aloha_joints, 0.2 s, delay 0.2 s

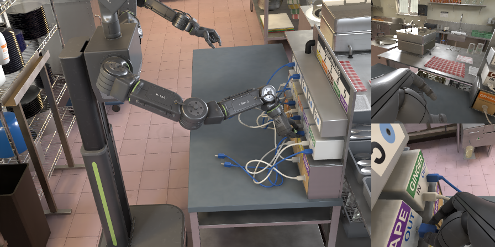R joints 63 17 -60 54 20 -74 157, 735 -201 198, 74 22 -63, -12 -88 -45, 1, tips 11 30 103, 13 49 105, 6 37 53, -8 36 47, -18 35 43. L joints 31 111 -51 133 31 -24 132, 444 364 333, 45 -54 -71, -76 -65 0, 15, tips 13 -20 104, 13 -59 105, 5 -36 63, -8 -34 55, -18 -33 50. Torso joints 815. Base. Camera 428 -1563 1178, -7 83 -55, 100 3 -9
[0.546, 1.940, -0.885, 2.326, 0.548, -0.422, 2.311, 0.18, 0.013, -0.020, 0.104, 0.013, -0.059, 0.105, 0.005, -0.036, 0.063, -0.008, -0.034, 0.055, -0.018, -0.033, 0.050, 1.091, 0.289, -1.042, 0.937, 0.354, -1.299, 2.746, 0.01, 0.011, 0.030, 0.103, 0.013, 0.049, 0.105, 0.006, 0.037, 0.053, -0.008, 0.036, 0.047, -0.018, 0.035, 0.043, 0.815, 0.000, 0.000, 0.000]

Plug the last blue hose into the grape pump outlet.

[0.539, 1.935, -0.878, 2.320, 0.553, -0.423, 2.305, 0.18, 0.013, -0.020, 0.104, 0.013, -0.059, 0.105, 0.005, -0.036, 0.063, -0.008, -0.034, 0.055, -0.018, -0.033, 0.049, 1.113, 0.253, -1.042, 0.861, 0.353, -1.262, 2.729, 0.00, 0.018, 0.054, 0.092, 0.019, 0.023, 0.092, 0.006, 0.038, 0.053, -0.008, 0.036, 0.047, -0.018, 0.034, 0.043, 0.815, 0.000, 0.000, 0.001]
